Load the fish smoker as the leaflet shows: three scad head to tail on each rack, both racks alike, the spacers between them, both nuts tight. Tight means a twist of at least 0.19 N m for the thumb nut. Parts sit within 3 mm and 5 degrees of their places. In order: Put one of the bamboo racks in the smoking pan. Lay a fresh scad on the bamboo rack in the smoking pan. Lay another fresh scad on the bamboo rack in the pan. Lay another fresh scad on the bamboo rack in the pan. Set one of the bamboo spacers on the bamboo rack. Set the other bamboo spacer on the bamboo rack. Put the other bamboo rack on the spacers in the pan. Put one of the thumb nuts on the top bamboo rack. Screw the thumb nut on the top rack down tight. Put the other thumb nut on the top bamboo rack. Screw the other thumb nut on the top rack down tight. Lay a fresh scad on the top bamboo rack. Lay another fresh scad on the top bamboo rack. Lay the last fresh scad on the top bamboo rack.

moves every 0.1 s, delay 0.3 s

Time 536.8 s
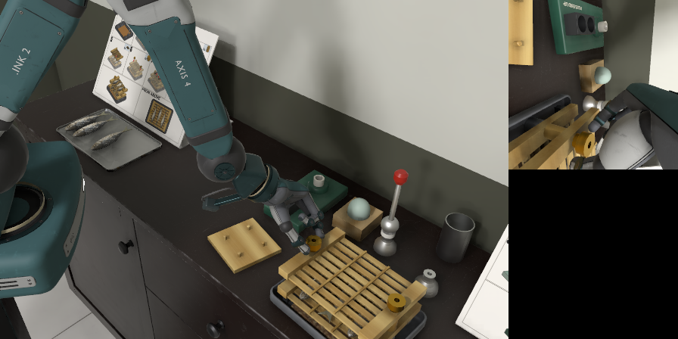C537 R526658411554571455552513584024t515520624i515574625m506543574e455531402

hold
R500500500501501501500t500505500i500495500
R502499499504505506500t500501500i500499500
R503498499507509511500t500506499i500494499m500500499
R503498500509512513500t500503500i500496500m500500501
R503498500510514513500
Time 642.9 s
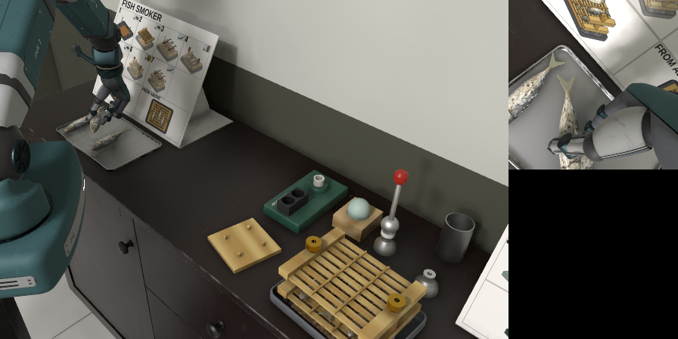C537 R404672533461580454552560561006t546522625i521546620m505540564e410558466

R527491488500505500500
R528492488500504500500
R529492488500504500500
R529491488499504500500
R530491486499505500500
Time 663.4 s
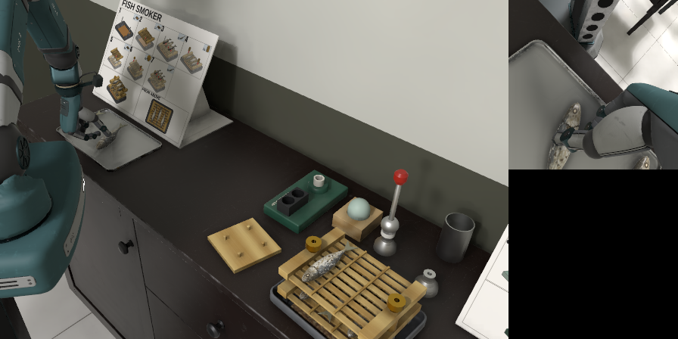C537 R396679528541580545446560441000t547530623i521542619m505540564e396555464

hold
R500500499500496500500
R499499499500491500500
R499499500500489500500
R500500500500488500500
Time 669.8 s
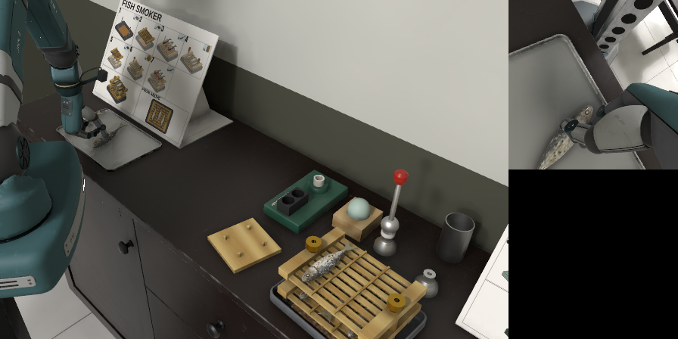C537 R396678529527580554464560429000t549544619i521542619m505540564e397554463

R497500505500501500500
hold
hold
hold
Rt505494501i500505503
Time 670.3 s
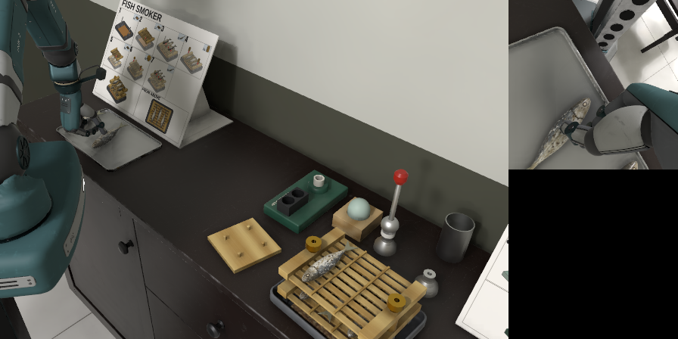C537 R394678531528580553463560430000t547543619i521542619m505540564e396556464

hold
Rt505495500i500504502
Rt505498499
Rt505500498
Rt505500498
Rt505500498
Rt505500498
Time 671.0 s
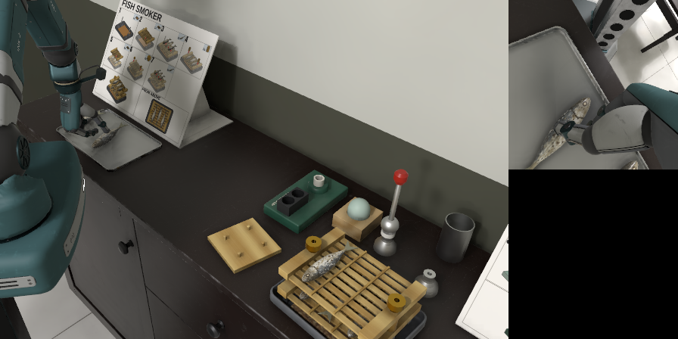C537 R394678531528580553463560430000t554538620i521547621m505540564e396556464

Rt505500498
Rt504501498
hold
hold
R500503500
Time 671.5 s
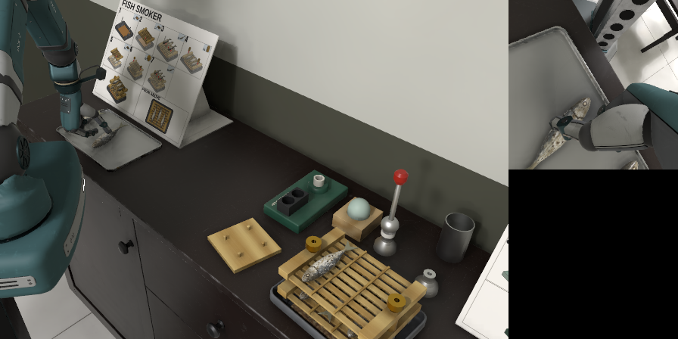C537 R394678531528580553463560430000t562538616i521547621m505540564e396556464

R500506500t500501500
R500507500
R500508500t501500500
R501508500t501499500
R501506500t501498500
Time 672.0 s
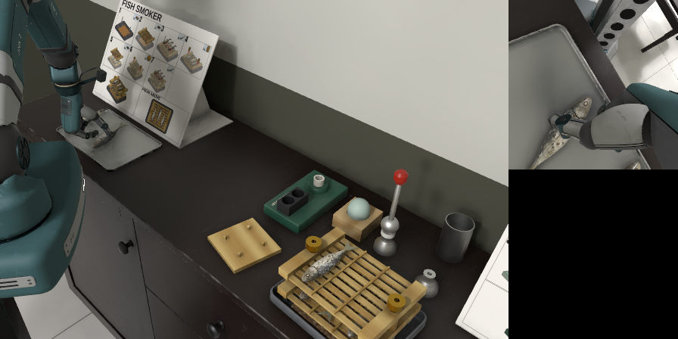C537 R394680531528580553463560430000t564539615i521547621m505540564e396557465

R500503500t501498500
hold
R500501500i500502501
Ri500503502
Rt495507500i500505502
Ri500506503
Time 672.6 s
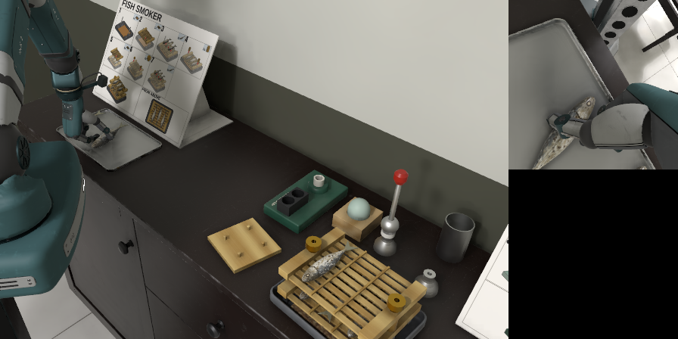C537 R394683531528580553463560430000t565537615i520546621m505540564e396559466

hold
Rt498504500i501506503
Rt500503499
Ri501505502
Rt500499500i501504501
Rt501498501i501503501
Rt501496501i501503501
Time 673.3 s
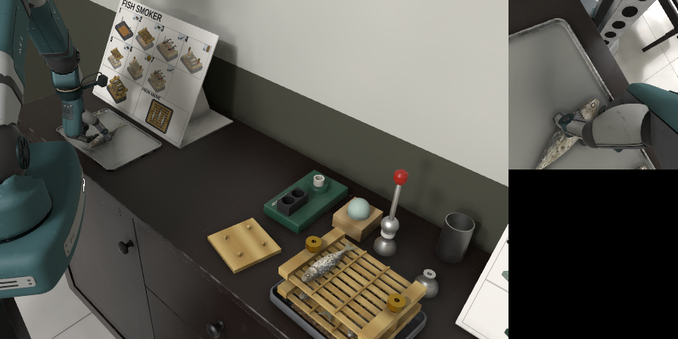C537 R394683531528580554463560430000t561544615i521547621m505540564e396559466

Rt501495501i500504501
Rt500499500i500505502
Rt499502500
Rt498504500i500505502
Ri500504502
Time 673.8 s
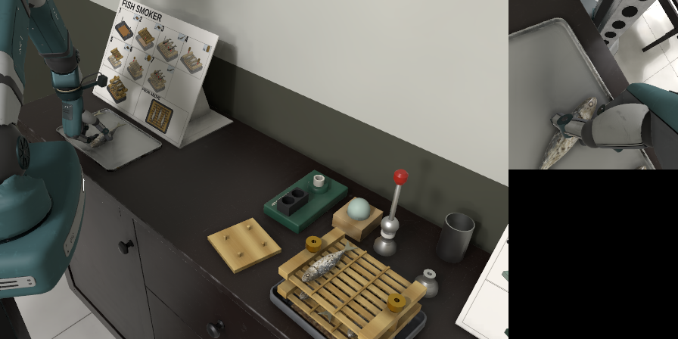C537 R394683531528580554463560430000t562540616i521547620m505540564e396559466

R500499499i500503502
R500498499i500502501
R500497500i500501501
R500496500
R501495500i500499500
R501495500
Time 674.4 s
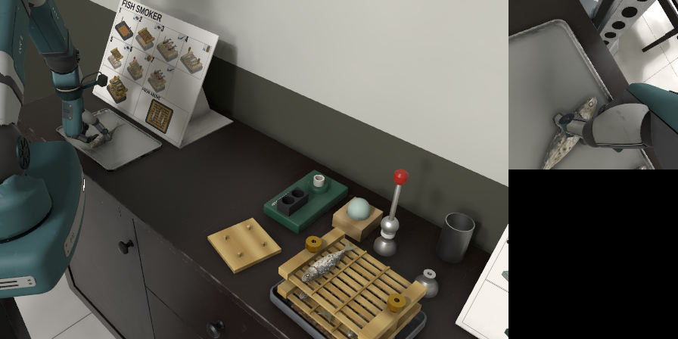C537 R394682531528580553463560430000t560544616i520548621m505540564e396558465

R500495500
R500496500t499500500
R500496499
R500496499
Rt499501500
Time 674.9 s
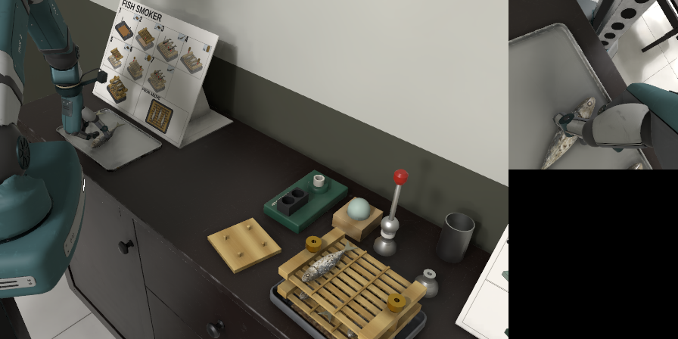C537 R394680531528580554463560430000t560544616i520548622m505540564e396557465

hold
hold
R500497498t495506499
R501495495500499500500
R501495492500498500500
R502496490500497500500t498504498
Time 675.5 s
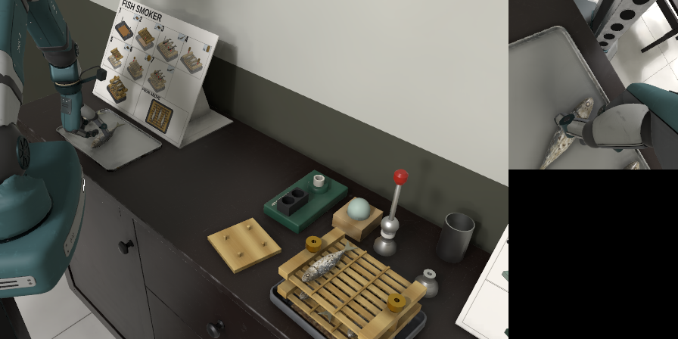C537 R394679531528580553463560430000t559545616i520548622m505540564e396556464

R502496490500496500500t499503498
R502497492500496500500t499503498
hold
hold
R500500499
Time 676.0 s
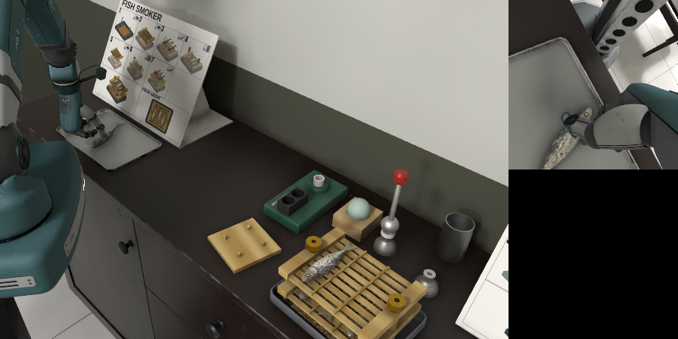C537 R395676527525580555466561428000t554552614i520548622m505540564e397551461

R500500499
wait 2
Rt492495505i500495496m501500508
Ri500492495
Ri499492495m501501509
Rt496498502i499493495m500502509
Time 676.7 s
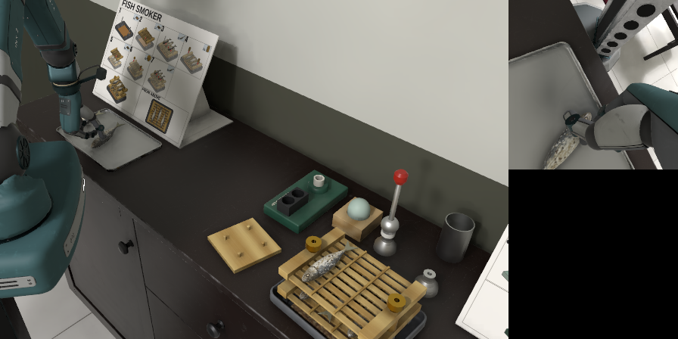C537 R395676526525580555467560427000t553553613i520548622m505540564e397551461

Ri499496496m500502509
Rt499499501i500497497m499502509
Ri500498496m500501507
Ri500498496m500500506
Ri500498496m500500505
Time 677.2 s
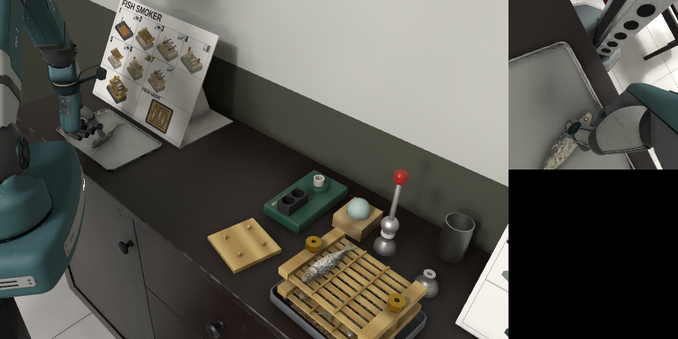C537 R395676526525580555467560427000t544548618i520537614m506542579e397551461

Rt500499500i499498496m500499505
Ri499498496m500499505
Ri500498495m500499504
Ri500498496m500500505
Ri500498495m500500505
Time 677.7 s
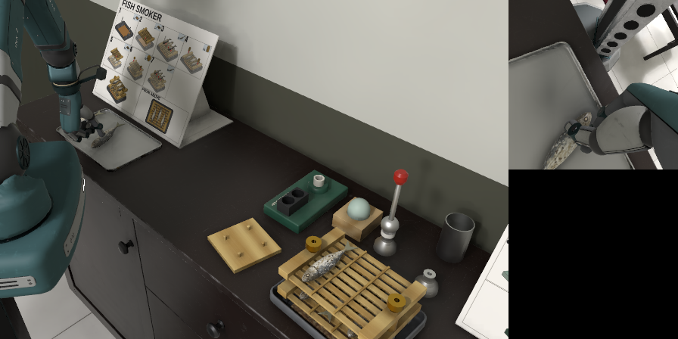C537 R395676526525580555467560427000t544547619i519534608m506542589e397551461

Ri500498495m500500505
Rm500500505
Ri500499496m500500505
Ri500499496m500500505
Rt495497502i500499496m499501505
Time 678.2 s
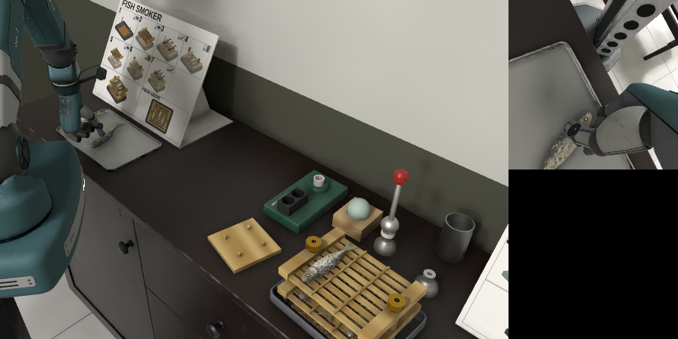C537 R395676526525580555467560427000t544547619i519530600m506541596e397551461

Rt501494502i500500496m499501505
Rt501494502i500500496m500501505
Rt501496502i500500496m500501505
Rt501498501i500500496m500501505
Ri500500495m500502504
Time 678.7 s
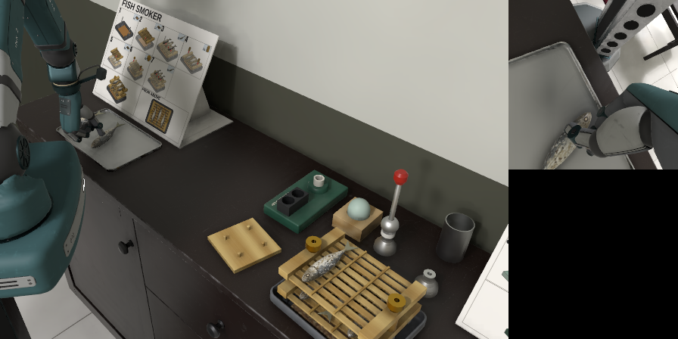C537 R395676526525580555467560427000t543543620i519529594m505542604e397551461

Rt501499500m500502505
Rt501499500i500500495m500502505
Rt501499500i500500496m500502505
Rt501499500i500501495m500502504
Ri500501496m500503505
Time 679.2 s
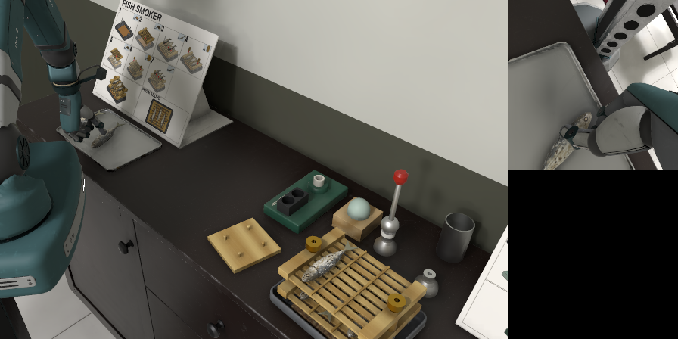C537 R395676526525580555467560427000t545540621i519530588m505544612e397551461

Ri500501496m499503504
Ri500501496m499503504
Ri500501496
Ri500501496
Ri500502496
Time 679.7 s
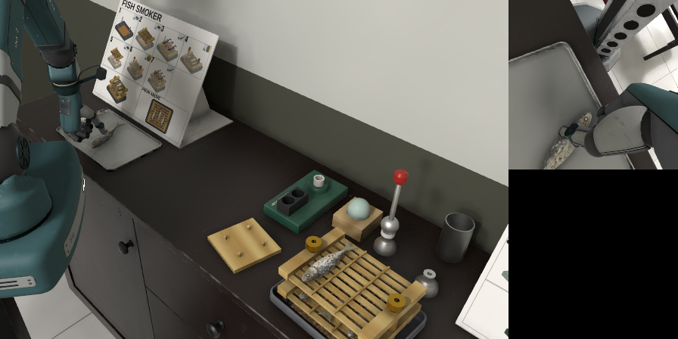C537 R395676526525580555467560427000t546539622i519531581m505548620e397551461

Ri500502496
Ri500502496
Ri501502496
Ri501502496
Ri501502496
Ri500502497
Ri500503497
Rt500504499i500503497m500498499
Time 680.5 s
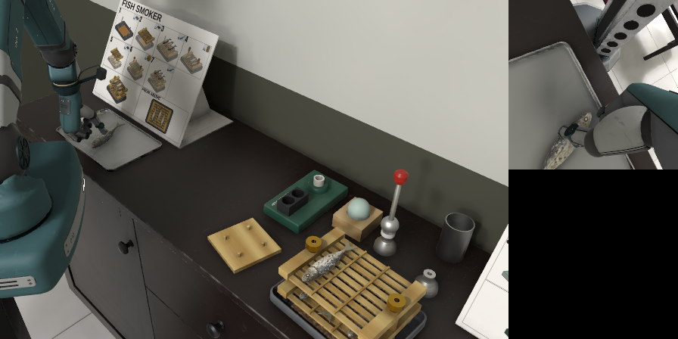C537 R395676526525580555467560427000t546539622i520536569m504550621e397551461

Rt505504497i500503497
Ri500503497
Ri501503497
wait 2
Rt500501499
hold
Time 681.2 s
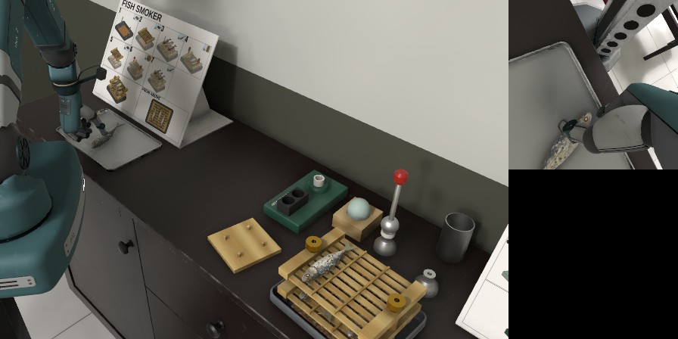C537 R395676526525580555467560427000t551543619i521542564m504548621e397551461

hold
Rt500501499
Rt500501499
Rt500501499
Rt500502499
Rt500498500
R501501502498500500500
R502503504495500499500t500498500
R502505506494500499500
R502505505495500499500
R501506504496500500500t500501500
R501507503496500500500
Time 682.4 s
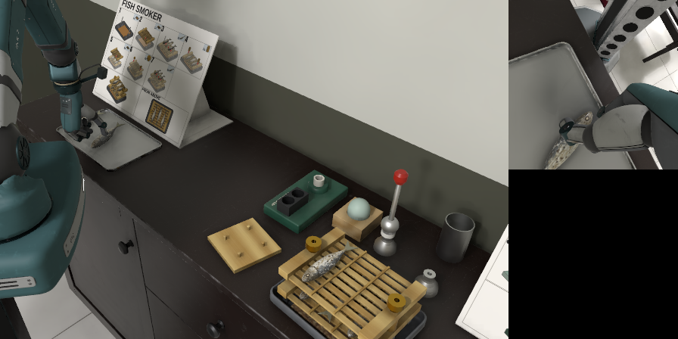C537 R396677527525582551468557424000t551544617i521542563m504548621e397555463

R501507502t500501500
R501507501t500499500
R500507500
R499506500
Rm500502500
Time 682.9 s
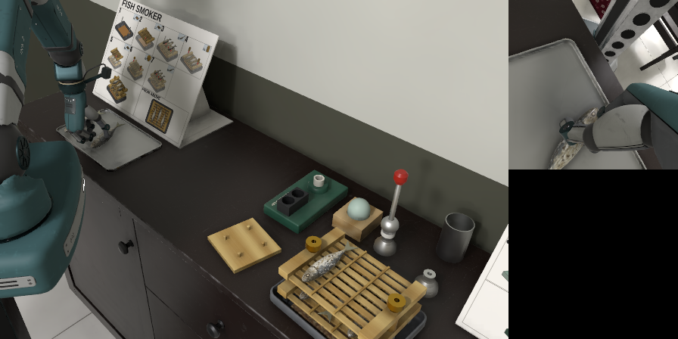C537 R397681529526585546468552421000t551545617i521542563m504548621e397560466

Rm500503501
Rm500503501
R500502501500500500500
Rt491502502
hold
Rt491502502
Rt493501501m500503502
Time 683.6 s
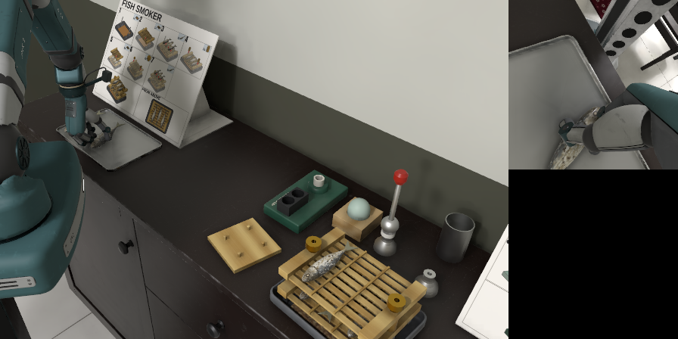C537 R396682529526585546468552421000t551543617i521542563m505545618e397561467

Rt491498502
Rt491496502
Rt491495502
Rt491496502
Rm500502501
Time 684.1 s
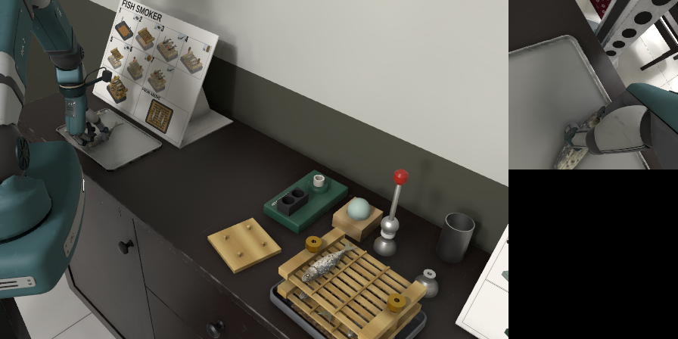C537 R396682529526585546468552421000t540543619i521542563m505545618e397561467

Rt491501501
Rt491503500
hold
R500502500
hold
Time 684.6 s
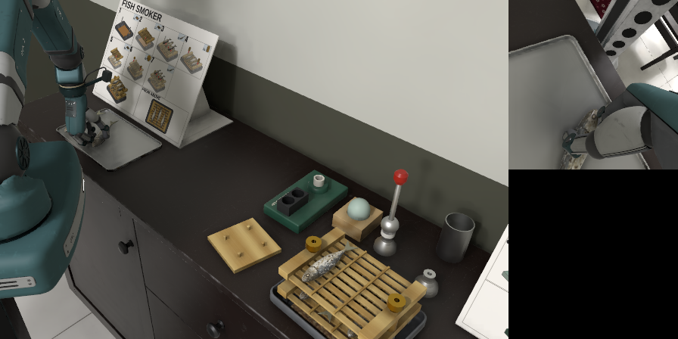C537 R396682529526585546468552421000t539538621i521542563m505544617e397561467

hold
hold
hold
hold
R500501500
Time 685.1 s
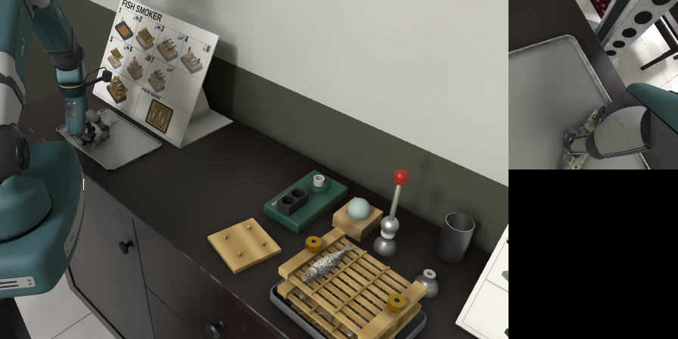C537 R396682529526585546468552421000t539538620i521542563m505544617e397561467

R500500501
R501500501
R502500502
R503500503
R503501503
R503501503
R503501502
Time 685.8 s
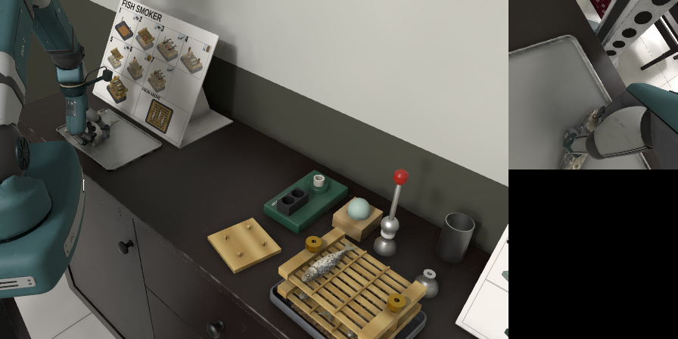C537 R397682530526585546468552421000t538539620i521542563m505546618e397561467

R502501501
hold
hold
Rt504495500
hold
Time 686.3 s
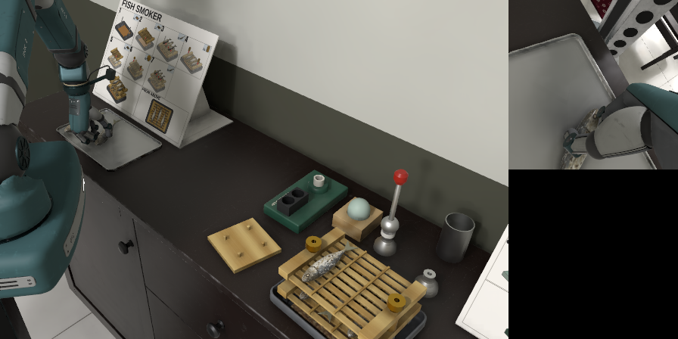C537 R398682531526585546468552421000t538539620i521542563m505546618e398561467

Rt504496500
Rt504498499
Rt504499499
hold
hold
hold
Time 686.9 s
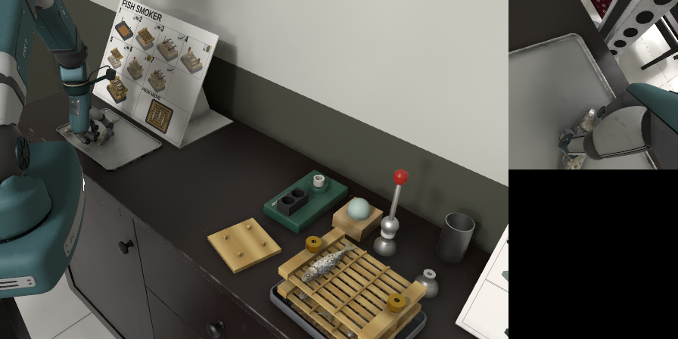C537 R398682531526585546468552421000t544535620i521542563m505546618e398561467

hold
R500501500501499500500
R500501500502498500500
R500501500503498501500
R499502501503498501500
R499503501502498500500
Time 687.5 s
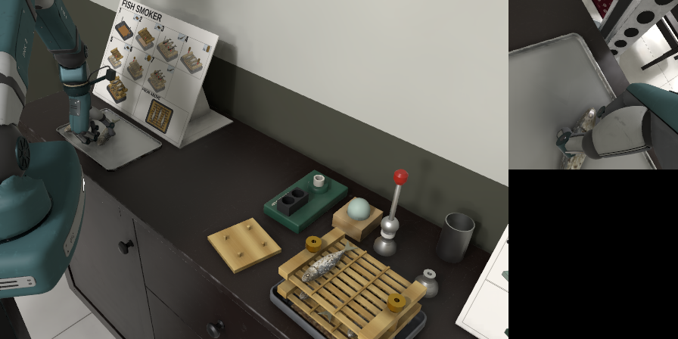C537 R398682531525585547469553421000t546534619i521542563m505545618e398561467

R499504500502499500500
R499505500
R500505501501500500500m500503502
R500505501501500500500
hold
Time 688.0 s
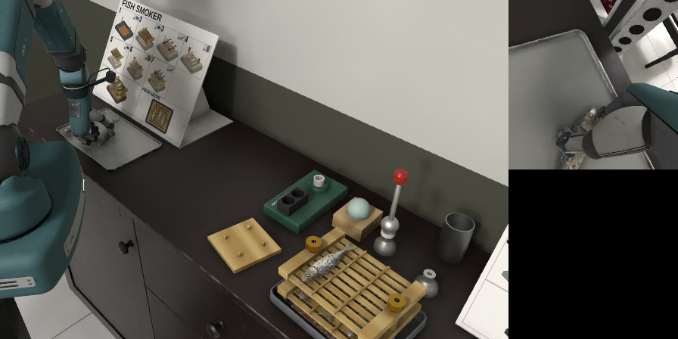C537 R398683531523583551471556422000t546534619i521542563m505542616e398560467

hold
hold
R501502502499500500500m500503502
R501501502497500500500
R500500502495500499500m500503502
R500499501494500499500
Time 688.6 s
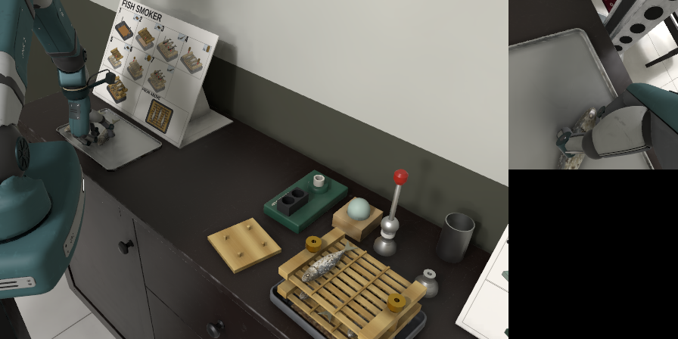C537 R398683531523583551471556422000t546534619i521542563m505541615e398560467

R500500500493500499500
R499501500493500499500
R499501501494500499500
R499502500495500499500
hold
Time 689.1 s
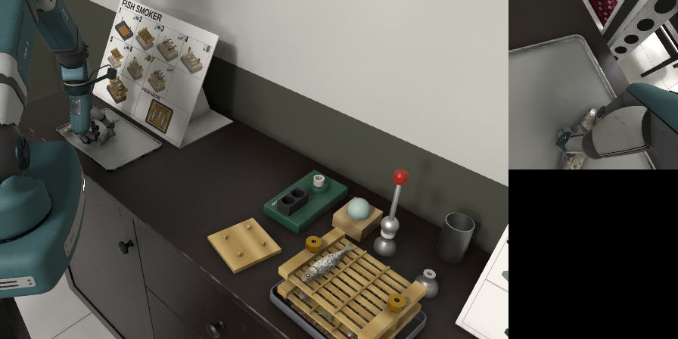C537 R398683531524588541472547416000t546534619i521542563m505542616e398565469

R499501500
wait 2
Rm500505504
Rm500506504
Rm500506504
Rm500506504
Rm500506504
hold
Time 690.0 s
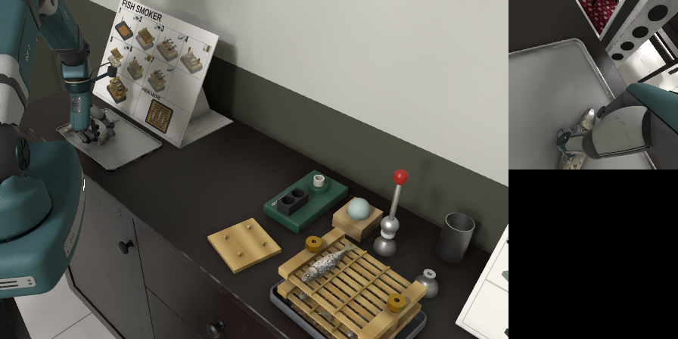C537 R398683531524590537472543414000t546534619i521542563m505543617e397567470

Rm500506504
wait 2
R499502499498500500500m499506504
R499501500496500499500
R498501500494500499500
R497502500494500499500m500506504
R498503500495500499500m500507504
R499503501495500499500m500507504
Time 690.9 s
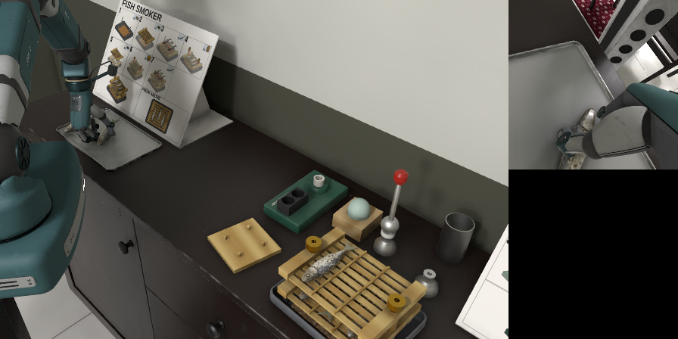C537 R398683531525591532472538412000t546534619i521542563m505545619e397570471

hold
Rm501507504
R499504499
hold
R500503499t493495502
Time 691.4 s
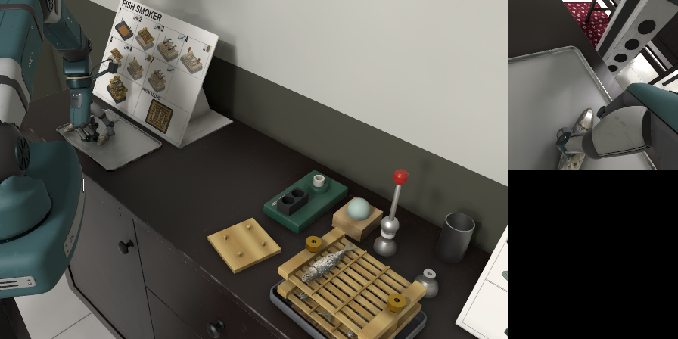C537 R398683531526593526472533410000t546534619i521542563m505545619e397574473

Rm500507504
Rt493502501
Rt493511499
Rt492511499m499506504
R498504499
R498504499
hold
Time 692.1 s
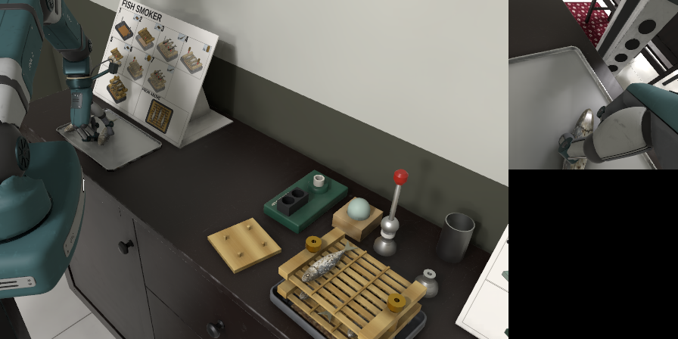C537 R398683531526593526472533410000t539534621i521542563m505545619e397574473

Rm500506503
hold
hold
R499503500m501505503
R499502500
R499500500
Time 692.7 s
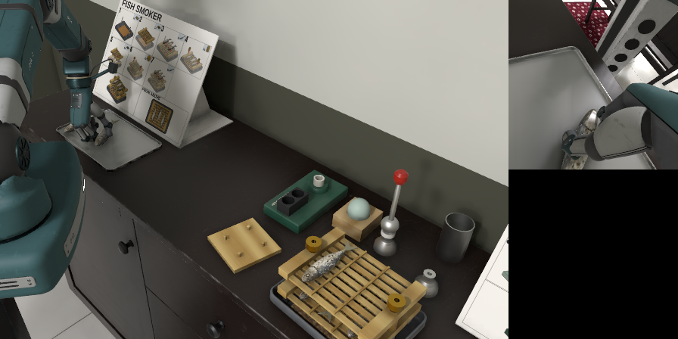C537 R398683531526593526472533410000t539537620i521542563m505546619e397574473

R499499499
R500498499
R500497499
R500496500
R500496500m499496499
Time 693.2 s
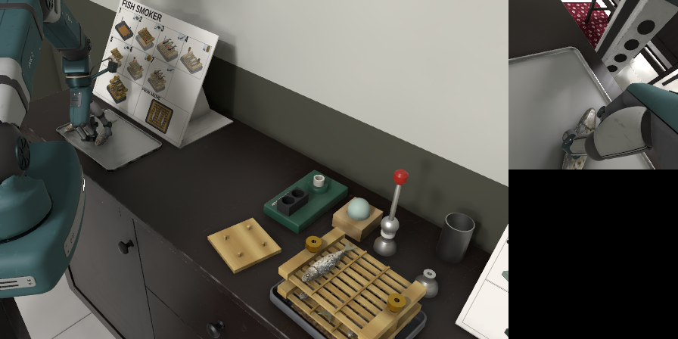C537 R398682531526593526472533410000t538537620i521542563m505550621e397573472

R500496500m499496499
R499496500
R499496500m500495498
R499496500m501494497
Rm501494496
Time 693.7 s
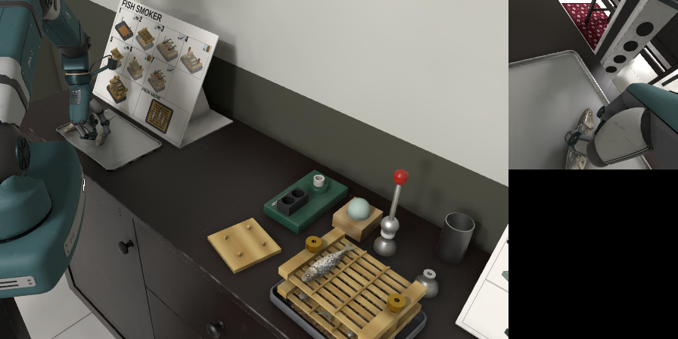C537 R398680531526593526472533410000t536539620i521542563m504552623e397572472

R500499499
hold
Rm500496498
R500498500500501500500m499495498
R501491499502506498500
